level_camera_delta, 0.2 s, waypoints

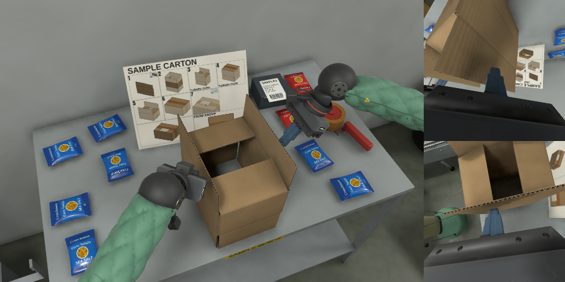R 205 798 605, -48 85 -20, -39 0 92, 0. L -33 798 499, 27 71 66, -93 0 38, 0. Base. Camera 1110, 1 80 60, 100 -2 0

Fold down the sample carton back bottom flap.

R490499496500500500501 L510500505499501501501 B500500500
